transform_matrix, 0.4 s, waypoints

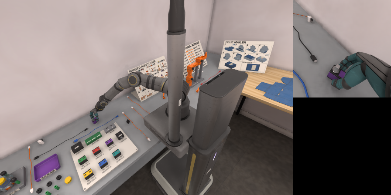R 548 414 32, -11 29 -95, 93 37 0, 33, tips 13 15 105, 20 61 105, 5 61 105. Base. Camera -336 462 785, 66 -42 -62, -61 -79 -11
matrix: -0.348 0.931 -0.112 0.548 0.885 0.366 0.289 0.414 0.310 0.002 -0.951 0.032; gripper: 0.033; thumb: 0.013 0.015 0.105; index: 0.020 0.061 0.105; middle: 0.005 0.061 0.105
base: 0.000 0.000 0.000

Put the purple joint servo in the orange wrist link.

gripper: 0.008; thumb: 0.013 0.023 0.105; index: 0.020 0.052 0.105; middle: 0.005 0.053 0.105
